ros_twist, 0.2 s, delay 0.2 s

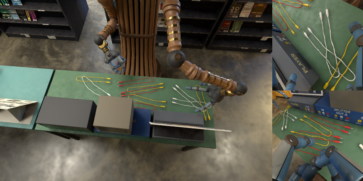R 449 -79 974, 60 61 -52, -1 -64 -77, 27, tips 0 -22 178, -26 0 114, 0 25 179, -34 0 132. L 607 512 936, -10 -57 -82, -98 18 0, 195, tips 0 111 179, 143 0 160, 0 -109 179, -144 0 160. Base. Camera 1098 121 2061, -41 -6 -91, -9 100 -3

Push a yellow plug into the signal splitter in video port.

right_twist: {linear: {x: 0.000, y: 0.002, z: 0.000}, angular: {x: 0.00, y: 0.00, z: 0.00}}
right_gripper: {position: 0.028}
right_thumb: {thumb_x: 0.000, thumb_y: 0.000, thumb_z: 0.000}
right_index: {index_x: 0.000, index_y: 0.000, index_z: 0.000}
right_middle: {middle_x: 0.000, middle_y: 0.000, middle_z: 0.000}
right_ring: {ring_x: 0.000, ring_y: 0.000, ring_z: 0.000}
left_twist: {linear: {x: -0.003, y: -0.078, z: -0.022}, angular: {x: 0.25, y: -0.04, z: 0.07}}
left_gripper: {position: 0.183}
left_thumb: {thumb_x: 0.000, thumb_y: -0.056, thumb_z: 0.000}
left_index: {index_x: 0.000, index_y: 0.000, index_z: 0.000}
left_middle: {middle_x: 0.000, middle_y: 0.045, middle_z: 0.000}
left_ring: {ring_x: 0.000, ring_y: 0.000, ring_z: 0.000}
cmd_vel: {linear: {x: 0.000, y: 0.000}, angular: {z: 0.00}}
